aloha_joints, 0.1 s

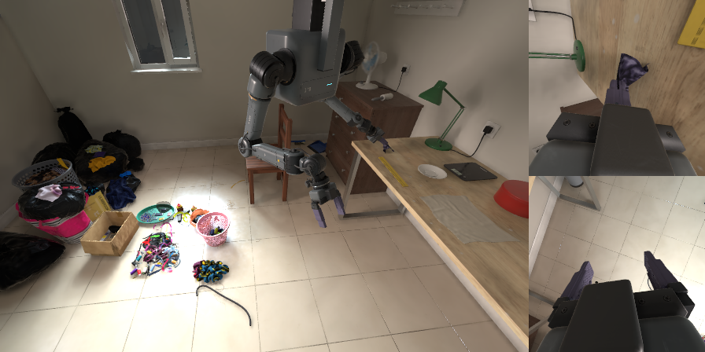R joints -16 8 0 123 -16 -71 21, 445 -249 983, 57 0 -82, 0 -100 0, 94. L joints -48 14 33 93 7 -13 -43, 145 680 865, 49 65 -58, -35 -46 -81, 2. Torso joints 578. Base. Camera 764 -789 1607, -65 47 -60, 59 81 0
[-0.843, 0.242, 0.573, 1.625, 0.117, -0.228, -0.753, 0.02, -0.285, 0.137, 0.006, 2.139, -0.285, -1.234, 0.371, 1.00, 0.578, 0.000, 0.000, 0.000]

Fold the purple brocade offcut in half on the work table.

[-0.863, 0.225, 0.568, 1.645, 0.112, -0.238, -0.748, 0.05, -0.284, 0.136, 0.005, 2.138, -0.284, -1.234, 0.371, 1.00, 0.578, 0.000, 0.000, 0.000]
